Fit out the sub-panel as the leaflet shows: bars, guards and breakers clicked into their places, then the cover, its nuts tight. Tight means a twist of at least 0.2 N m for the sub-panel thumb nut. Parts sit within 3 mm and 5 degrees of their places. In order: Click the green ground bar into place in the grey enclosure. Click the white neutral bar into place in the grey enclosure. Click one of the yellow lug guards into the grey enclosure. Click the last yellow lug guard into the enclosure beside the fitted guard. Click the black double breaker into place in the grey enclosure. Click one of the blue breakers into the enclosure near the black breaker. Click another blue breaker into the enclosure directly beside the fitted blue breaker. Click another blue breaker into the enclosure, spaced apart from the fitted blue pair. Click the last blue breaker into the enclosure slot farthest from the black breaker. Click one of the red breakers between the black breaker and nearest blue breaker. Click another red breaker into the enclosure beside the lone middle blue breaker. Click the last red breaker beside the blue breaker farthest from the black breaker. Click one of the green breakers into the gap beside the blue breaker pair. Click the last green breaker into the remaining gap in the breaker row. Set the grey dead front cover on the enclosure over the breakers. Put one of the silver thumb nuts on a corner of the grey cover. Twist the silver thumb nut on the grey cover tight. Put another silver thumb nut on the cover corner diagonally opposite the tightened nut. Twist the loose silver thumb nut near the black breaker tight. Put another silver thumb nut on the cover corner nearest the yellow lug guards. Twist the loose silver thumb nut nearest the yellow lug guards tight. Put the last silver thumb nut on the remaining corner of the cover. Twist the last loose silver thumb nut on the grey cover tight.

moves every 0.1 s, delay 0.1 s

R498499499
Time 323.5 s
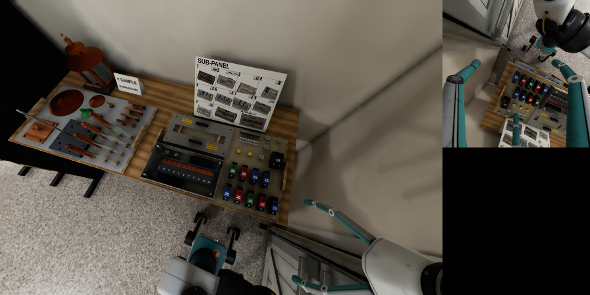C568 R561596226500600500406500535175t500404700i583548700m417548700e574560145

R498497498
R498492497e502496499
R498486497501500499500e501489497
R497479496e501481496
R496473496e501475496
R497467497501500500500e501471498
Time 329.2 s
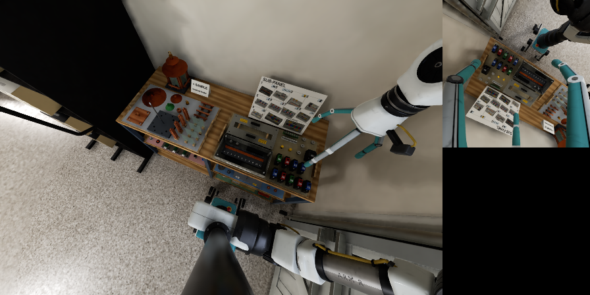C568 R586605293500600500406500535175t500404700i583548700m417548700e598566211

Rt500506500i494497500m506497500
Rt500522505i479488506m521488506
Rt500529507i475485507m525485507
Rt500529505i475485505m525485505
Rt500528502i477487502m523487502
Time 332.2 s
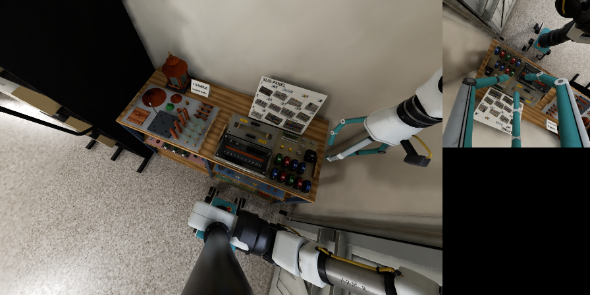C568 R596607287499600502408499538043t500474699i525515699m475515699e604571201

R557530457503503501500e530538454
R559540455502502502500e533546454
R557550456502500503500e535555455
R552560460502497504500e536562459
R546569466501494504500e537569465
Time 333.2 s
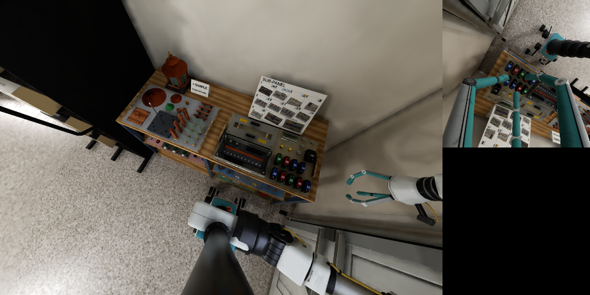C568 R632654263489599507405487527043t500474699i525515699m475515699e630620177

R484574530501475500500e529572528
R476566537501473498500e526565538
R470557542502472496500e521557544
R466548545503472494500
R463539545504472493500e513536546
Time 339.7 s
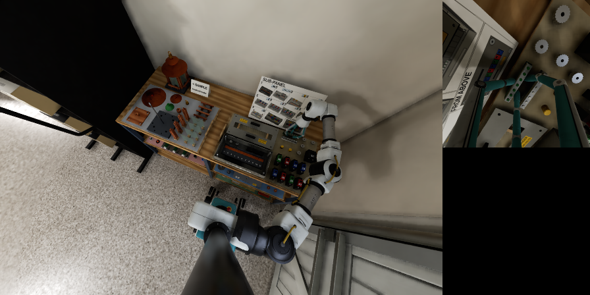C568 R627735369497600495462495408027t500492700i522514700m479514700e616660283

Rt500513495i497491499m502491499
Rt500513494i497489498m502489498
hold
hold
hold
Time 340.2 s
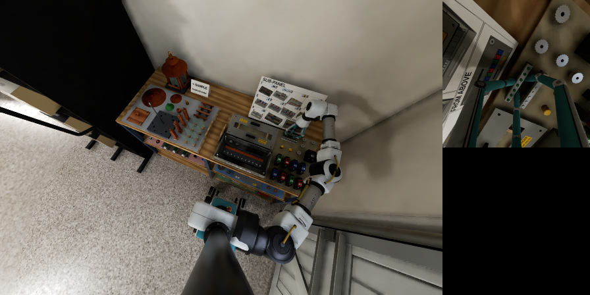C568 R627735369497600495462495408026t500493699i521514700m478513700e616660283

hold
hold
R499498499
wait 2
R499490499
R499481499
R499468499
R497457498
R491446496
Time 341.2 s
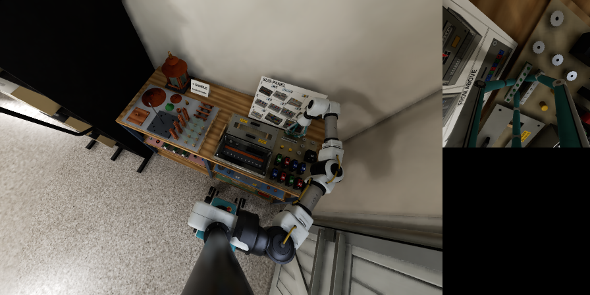C568 R627727369497600495462495408026t500493699i521514700m478513700e617657283

R482442492
R466449484
R450462476500500499500
R439476470
R433485468501500499500
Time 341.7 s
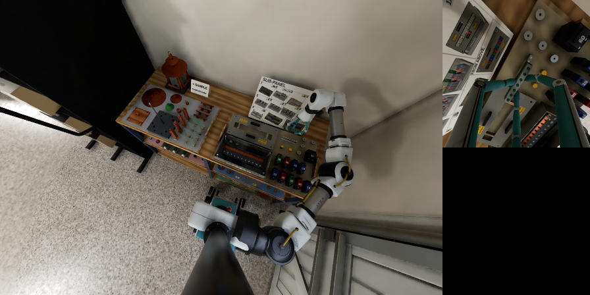C568 R613709363499600496462496408026t500493699i521514700m478513700e622651278

R430492466
R430496466e508505489
R429498466500500500500e505499493
R429499466500500500500
R428499466
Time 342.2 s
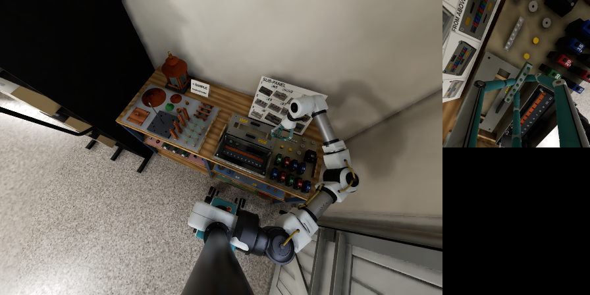C568 R587708350500600498462498408026t500493699i521514700m478513700e625652274

R428500466500500500500
R429499467501500500500e493498509
R429499467e491491512
R429498466e487491516
R430499466500500500500e484495520
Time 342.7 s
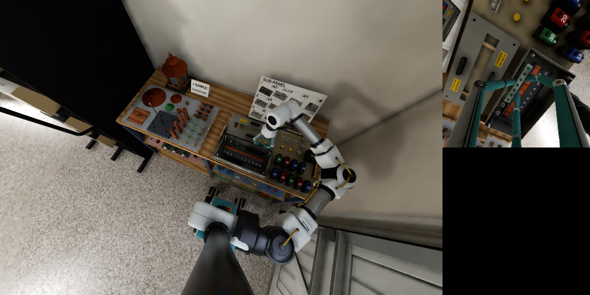C568 R559708338501600500462500408026t500493699i521514700m478513700e622651279

R430500466
R430501466501500500500
R430504466
R433508468
R444516473500500500500
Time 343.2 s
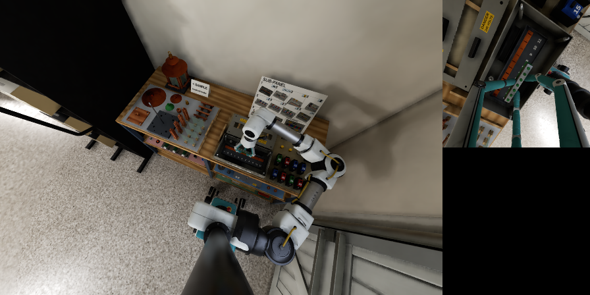C568 R532709324501600501462501408026t500493699i521514700m478513700e611650290

R457524480
R474527487
R487525493
R495518497
hold
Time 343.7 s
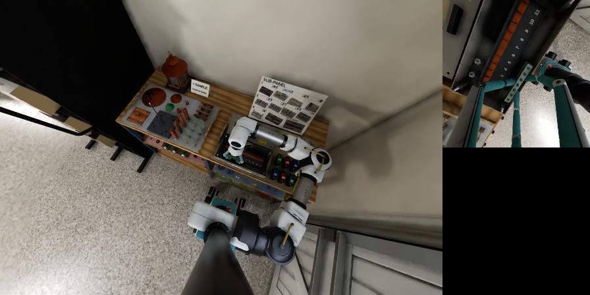C568 R521718319501600500462501408026t500493699i521514700m478513700e605656294

R498503499
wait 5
R499499500
R499500500
hold
hold
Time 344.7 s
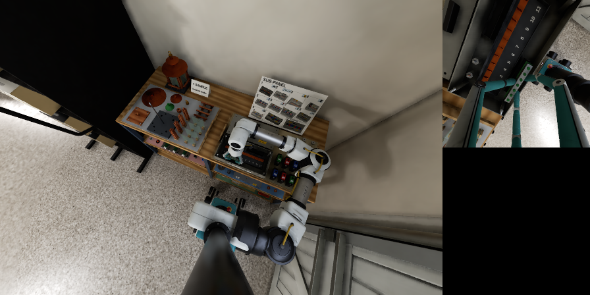C568 R521720319501600501462501408026t500493699i521514700m478513700e605656294

hold
R499503501498500502500
R500506502495499504500
R500510502
R500511501
R499511500
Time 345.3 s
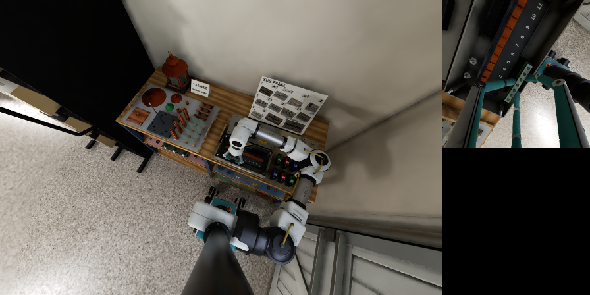C568 R521722319498600496462496407026t500493699i521514700m478513700e606659293

R498511499
R499510499
R499509499
R499508500
R498506500
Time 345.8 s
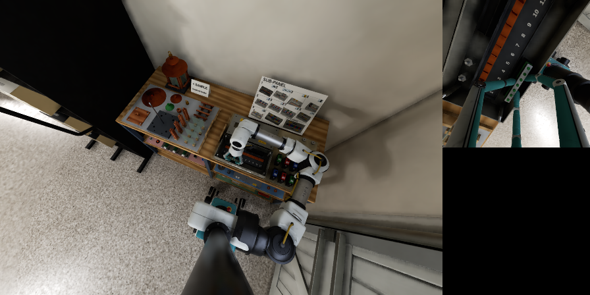C568 R521726319498600496463495407026t500493699i521514700m478513700e606661293

R499504500
hold
R499500499
hold
hold
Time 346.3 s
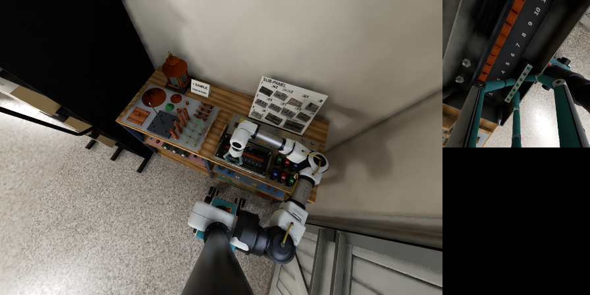C568 R521728319498600496463495407026t500493699i521514700m478513700e606662293

Rt500488499i503499499m497500500
Rt500491497i505499499m496500499
Rt500492496i507499499m495500499
Rt500489500i506499500m495500500
Rt500492503i503499501m498499501
Rt500495503i498499501m501499501
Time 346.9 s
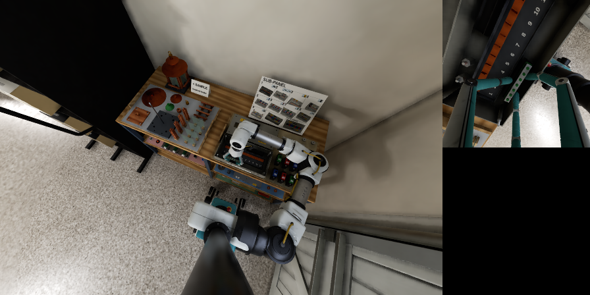C568 R521728319498600496463495407039t500481696i527514699m474514699e606662293

Rt500501502i494498502m505498501
Ri490497501m508497501
Ri488496500m510497500
Ri489496497m509496498
Ri494496496m505497497
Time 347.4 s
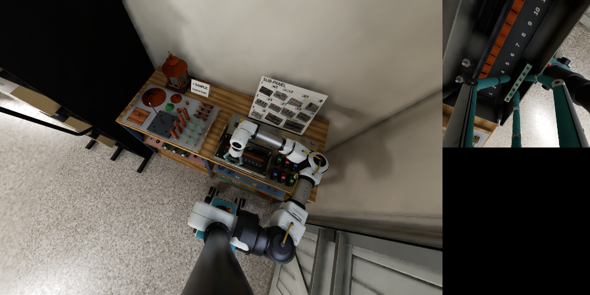C568 R521728319498600496463495407033t500477700i518514701m481513701e606662293

Ri502497496m499497496
Ri510497496m493498496
Ri516498498m488499498
hold
R498496498i497503505m500503504
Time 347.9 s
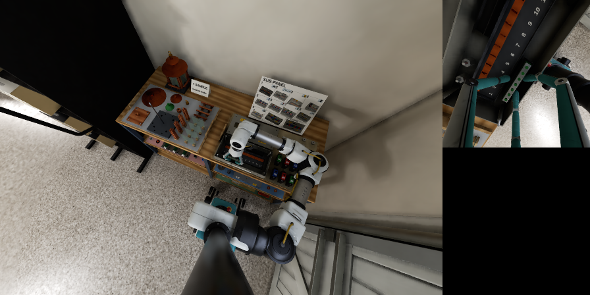C568 R521728319498600496463495407041t500477700i527511696m474511696e606662293

R498492496499501499500i489502504m506502504
R498489497i486503504m511501504
R499488499i497500501m504500501
R501491504t500499500i503500500m499499500
R503494508i505499499m497499499
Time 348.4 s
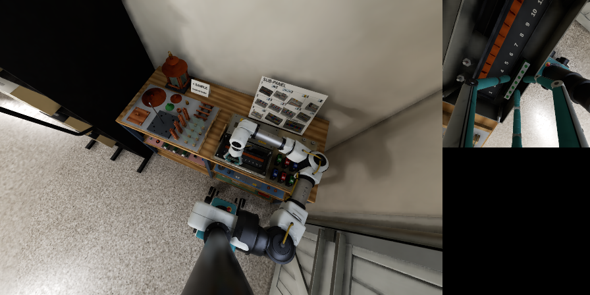C568 R521725319498600495462495408034t500477700i519514701m480514701e606661293

R503498509m498500499
R502501507m499500499
R500505504
R499509501
R499511500i501499500
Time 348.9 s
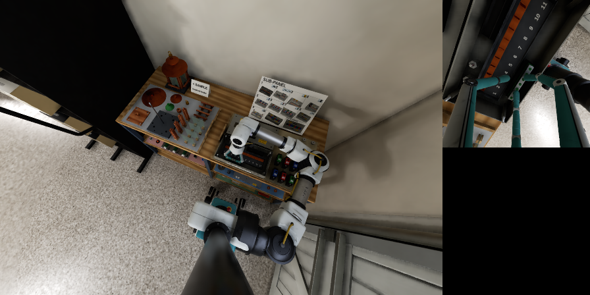C568 R522725321498600495462495408038t500476700i523514700m477513699e606661293

R499514500i501498500
R499514501m498500502
R500514501i500498502m497501503
R500514501m495501504
R500513501i498497504
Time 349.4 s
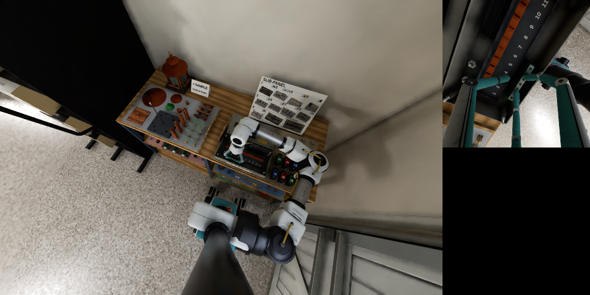C568 R522726323498600495462494408038t500476700i524514698m478513698e606661294

R500510501i495496504m495501504
R500506501
R500502501
R499499500i501500499m500501499
R498498499i502499497m500501498
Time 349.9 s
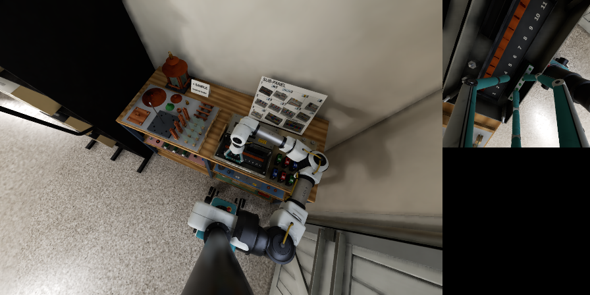C568 R522725322498600494462494408038t500476700i522514701m477513701e605661294

R497497497i505500496m500501497
R496496492i503500498
R495497489i500500501m500500501
R495502490i498500502
R496506493
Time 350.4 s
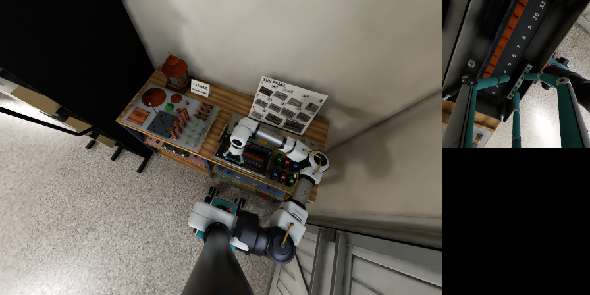C568 R522724319498600495462495408040t500476700i525513698m477514699e606661293

R498510497
R499511500
hold
R499505501
R499502500
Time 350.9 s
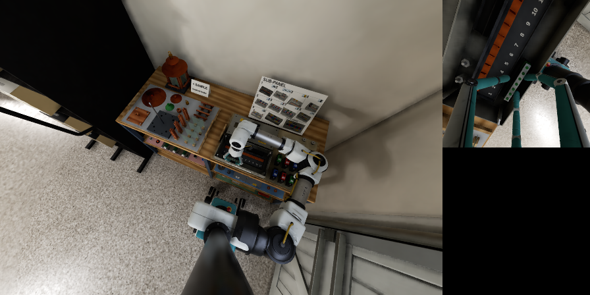C568 R521728319498600495462495408039t500476700i523514699m477514699e606662293

Ri499499500
hold
Ri499498500
Rt500513500i501500500m502498500
Rt500513501i497497500
Rt500514500i495496500
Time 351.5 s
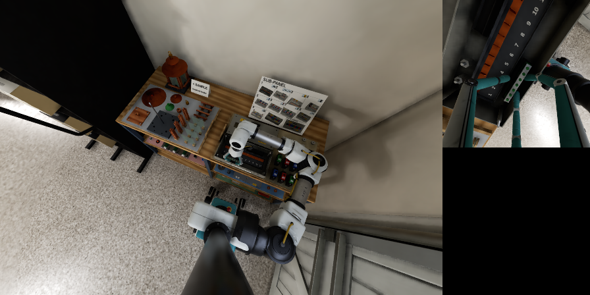C568 R521728319498600495462495408037t500479700i523514700m477514700e606663293

Ri493495500m502498500
Rt500506499i493494500m502497500
Rt500509498i495494499m503496500
Rt500512497i496494498m503495499
Rt500514495i498494496m503495498
Rt500516494i501494495m504494497
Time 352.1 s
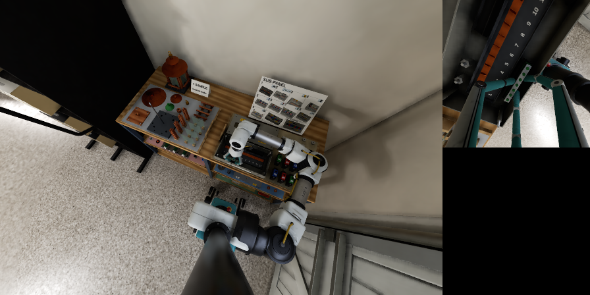C568 R521728319498600495462495408025t500492701i520513700m479513700e606663293

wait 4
R499497498
R499495498
hold
hold
hold
Rt500489499i500501500m499500500
Rt500492497i500501500m499500500
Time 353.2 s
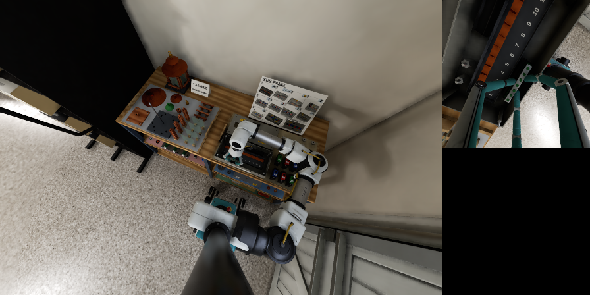C569 R521728319498600495462495408026t500492700i521514697m479514699e606662293

Rt500492497i500501500m500501500
R499498500t500486500i500499500m501500500
Rt500489502m500499500
Rt500494502i501499501m499499500
hold
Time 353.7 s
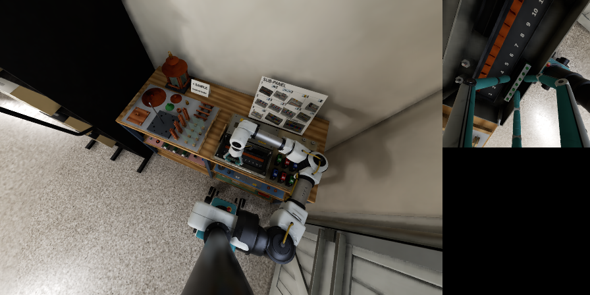C568 R521727319498600495462495408039t500474699i521514697m479514699e606662293

Ri501499502
Ri501499501
Rm499499500
Ri500499499m498499501
Ri499499498
Ri499498498
Rm501498500
R499498500m502498499
R499488500i500498500m503498498
R500477500500499500500i500499502m504499498
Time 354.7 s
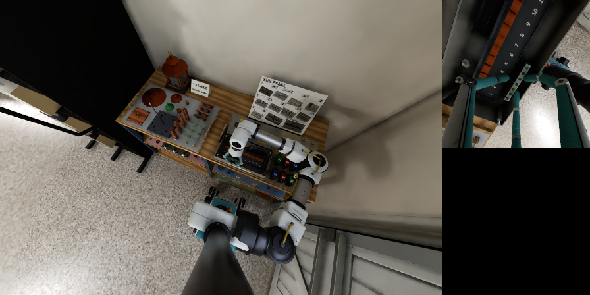C568 R521727319498600495462495408038t500475699i522513697m478513699e606662293

R506462503500497500500m503499498
R515455506500492500500i500501501m500501500
R532458512500478500500t500501500i500501500m497501501
R547467518500462500500i501501500
R559478523500447500500
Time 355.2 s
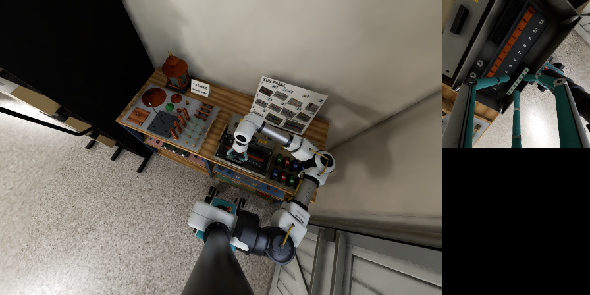C568 R530712322499600495481495402038t500476699i522513699m478513699e611654290

R565486525500439500500m499500501
R568493525500434499500
R568496526500432499500
R569498526500431499500
R569498526500431499500
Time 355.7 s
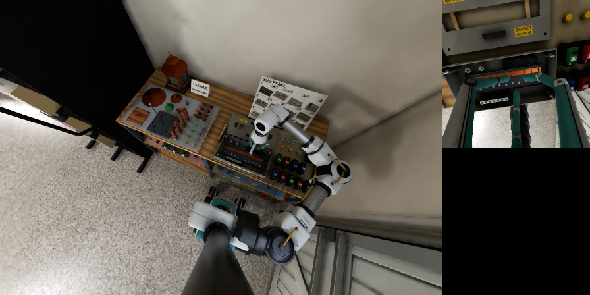C568 R557709333503600496563495423039t500476699i523513699m477513700e621651280

R569499525501431500500e521493473
R569499525501431500500
R569499525501431500500
R569499525501431499500
R569499526501431499500
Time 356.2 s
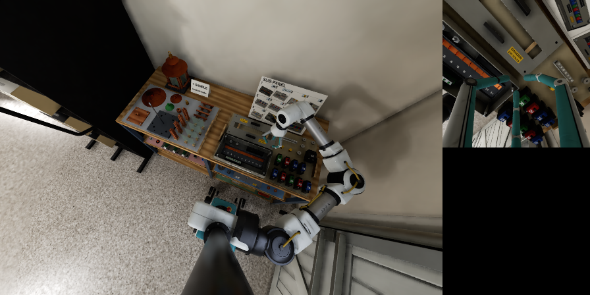C568 R585709344504600500600496506039t500476699i523513699m477513700e628649270

R569499525501431499500
R569501526501431499500
R569504525501434499500
R564513524501445499500
R556524521500459499500
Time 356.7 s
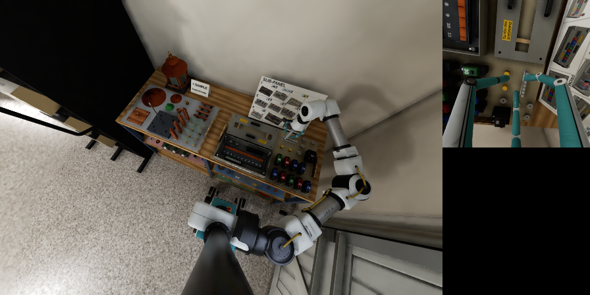C568 R612711355502600504557496582039t500476699i523513699m477513700e631649266

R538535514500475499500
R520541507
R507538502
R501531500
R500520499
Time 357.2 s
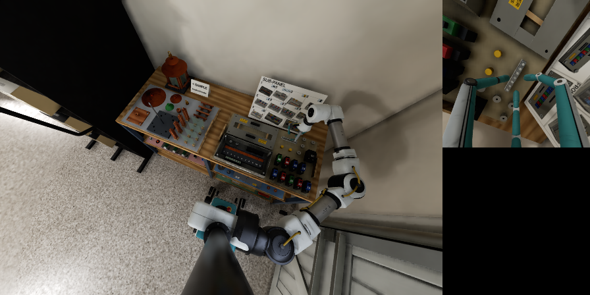C568 R622725359501600504538496592038t500476699i523513699m477513700e629655267

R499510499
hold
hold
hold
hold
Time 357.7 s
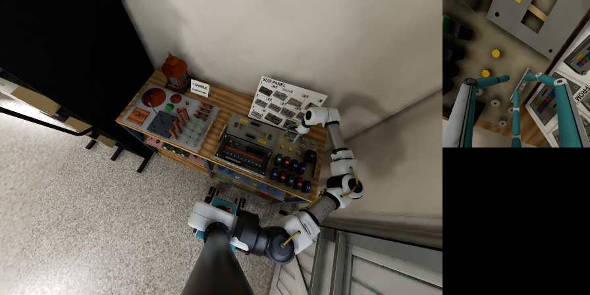C568 R622728359502600504538495592038t500476699i523513699m477513700e630656267

R501490501501499500500
R504482504501498500500
R512483510501497499500
R517491514500497499500
R515504512500497499500
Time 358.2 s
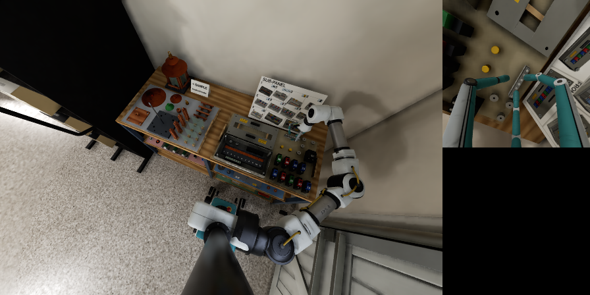C568 R625724362502600505536495593038t500476699i523513699m477513700e629654269

R509511508
R503510503
hold
hold
R499500499
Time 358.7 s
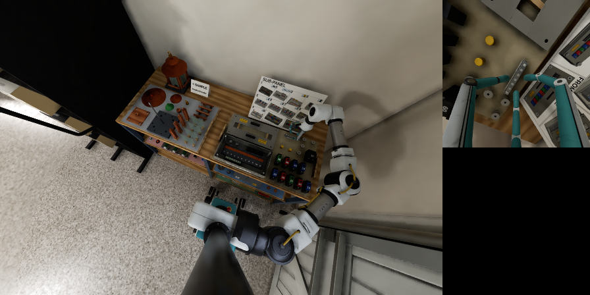C568 R628727364502600505534494594038t500476699i523513699m477513700e627655270

hold
hold
R500503499
R500508499500501501500
R500512499
R499514499
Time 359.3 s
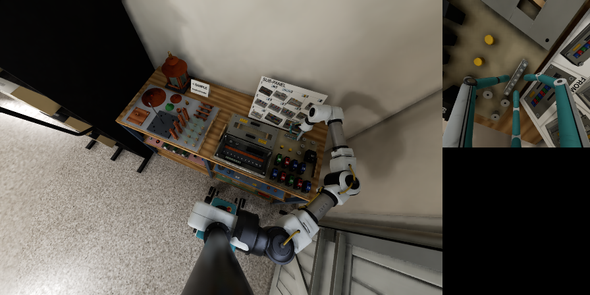C568 R628729364502600505534495594038t500476699i523513699m477513700e627657270

R499512499
R498510499
R498506498
R498503497
R498501497
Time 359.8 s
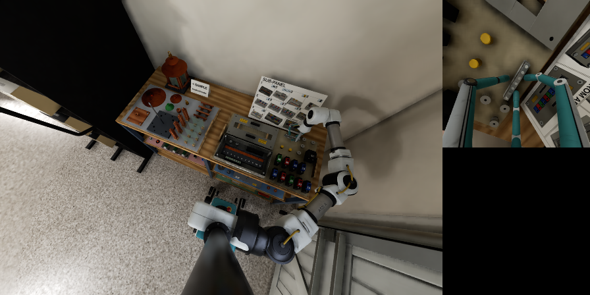C568 R628734363501600505535495594038t500476699i523513699m477513700e627658270

hold
hold
hold
hold
hold
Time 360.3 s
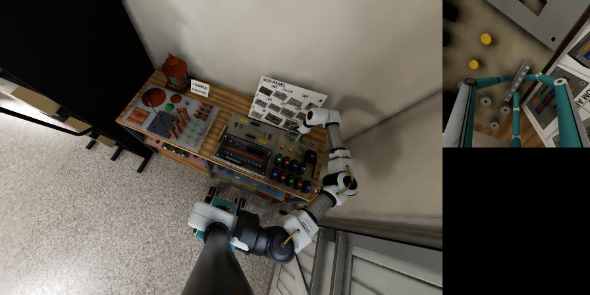C568 R628734363501600505535495594039t500476699i523513699m477513700e627659270

hold
R499498499
hold
hold
Rt500512501i498499500m502499500
R498498499
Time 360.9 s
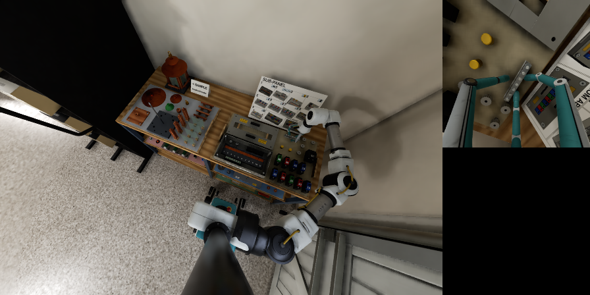C568 R628734363501600505535495594036t500478700i523513699m478513700e628659270

Rt500514500m501499500
Rt500508500
R499498499t500507499
Rt500509498i500498501
Rt500511497i500497501m501497499
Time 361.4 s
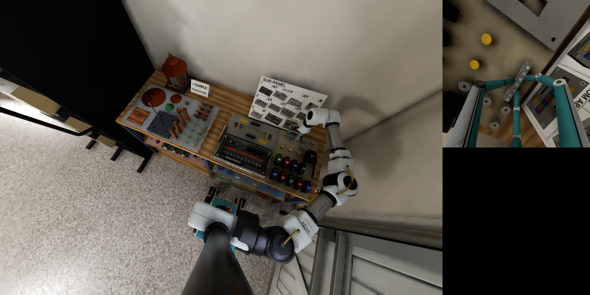C568 R628734363501600505535495594027t500491700i521514700m479514700e628659269

Rt500512496i500495501m501495499
Rt500512495i499492500m501492499
Rt500512494i499490498m501489498
Rt500512494i498488497m501487498
hold
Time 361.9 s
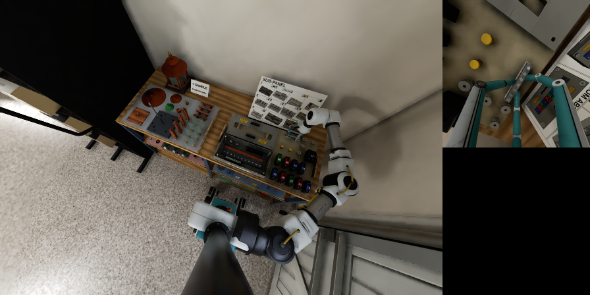C568 R628734363501600505535495594026t500492699i521513700m478513699e628658269

hold
hold
R498491499
R498482499
R498470499
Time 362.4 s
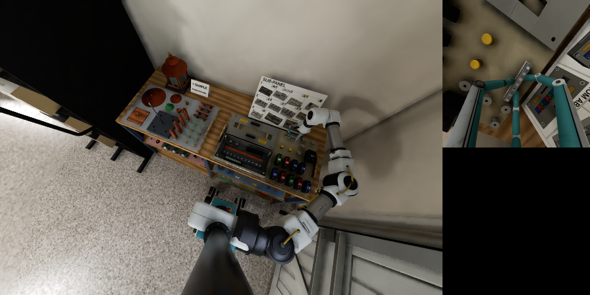C568 R628732363501600505535495594026t500492699i521513700m478512699e628658269

R498461499
R494450497
R487443495
R471448488
R454460482
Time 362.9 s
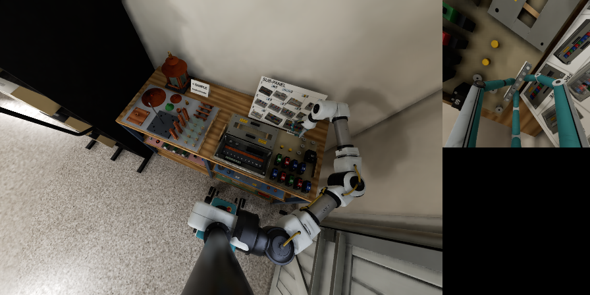C568 R624714361501600506535494594026t500492699i521513700m478512699e629650268

R442474477
R436484475499501500500e504495493
R433490473
R431494473499501501500
R431497472
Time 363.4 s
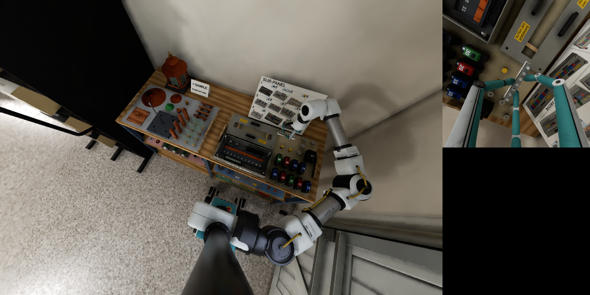C568 R600707352502600505536494593026t500492699i521513700m478512699e630648266

R431499472499501501500
R431500472
R431501473
R432504473500501501500
R436509474
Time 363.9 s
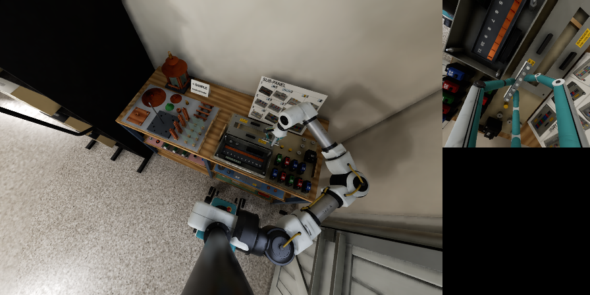C568 R573708341502600505537495593026t500492699i521513700m478512699e628649270

R448517479
R462524485
R477526491
R488524495
R495516497
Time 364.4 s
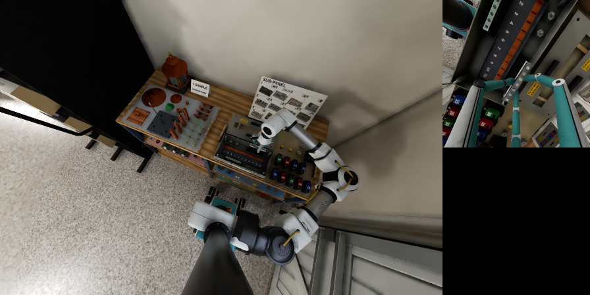C568 R559717336501600505537495593026t500492699i521513700m478512699e625653274

R498509498
hold
hold
hold
hold
R498503500
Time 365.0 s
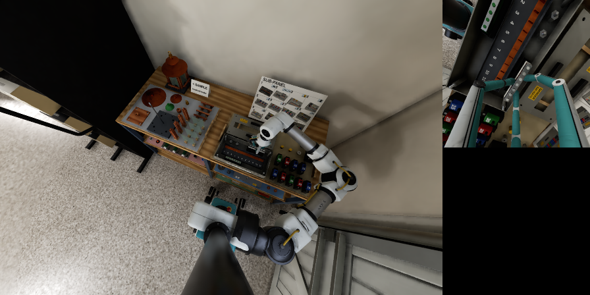C568 R559719335501600505537495593026t500492699i521513700m478512699e625655274

R498507501499500500500
R498511501
R499512501
R499512500
R499510499
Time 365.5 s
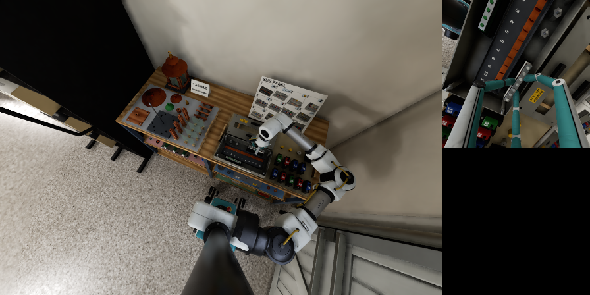C568 R559724336501600504537496593026t500492699i521513700m478512699e625657275

R499509499
R499508499
R499508500
R499506500
R499504500
